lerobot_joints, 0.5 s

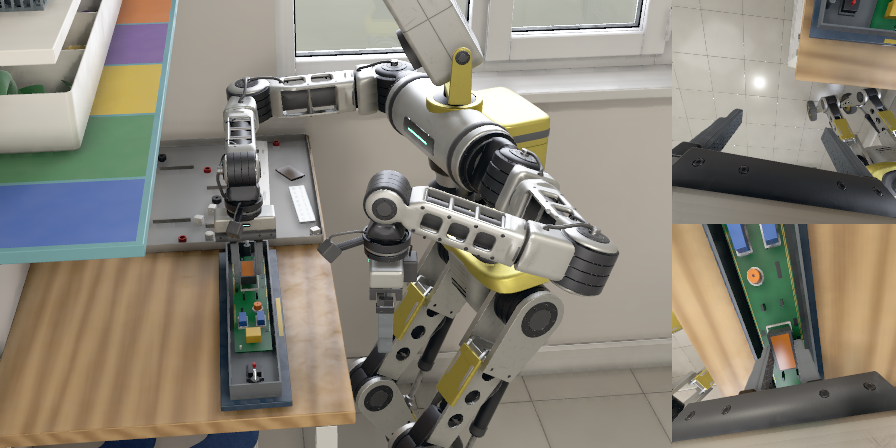R joints 86 23 -89 96 86 -89 -1, 436 -51 56, 0 0 -100, 96 -28 0, 29. L joints 114 80 -93 111 -79 107 -172, 358 380 199, 0 0 -100, -42 -91 0, 110. Torso joints 357. Base. Camera 894 1469 1075, -33 -80 -51, -92 39 -1
{"right_j1.pos": 85.6, "right_j2.pos": 22.9, "right_j3.pos": -89.3, "right_j4.pos": 95.5, "right_j5.pos": 86.0, "right_j6.pos": -89.3, "right_j7.pos": -1.0, "right_grip.pos": 26, "left_j1.pos": 113.6, "left_j2.pos": 79.7, "left_j3.pos": -93.3, "left_j4.pos": 110.8, "left_j5.pos": -78.5, "left_j6.pos": 107.1, "left_j7.pos": -172.4, "left_grip.pos": 100, "t1.pos": 357.5, "forward.pos": 0.0, "left.pos": 0.0, "turn_left.pos": 0.0}

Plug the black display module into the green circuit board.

{"right_j1.pos": 84.9, "right_j2.pos": 22.7, "right_j3.pos": -89.7, "right_j4.pos": 95.3, "right_j5.pos": 85.3, "right_j6.pos": -88.7, "right_j7.pos": -1.0, "right_grip.pos": 0, "left_j1.pos": 113.6, "left_j2.pos": 79.7, "left_j3.pos": -93.3, "left_j4.pos": 110.8, "left_j5.pos": -78.5, "left_j6.pos": 107.1, "left_j7.pos": -172.4, "left_grip.pos": 100, "t1.pos": 357.5, "forward.pos": 0.0, "left.pos": 0.0, "turn_left.pos": 0.0}
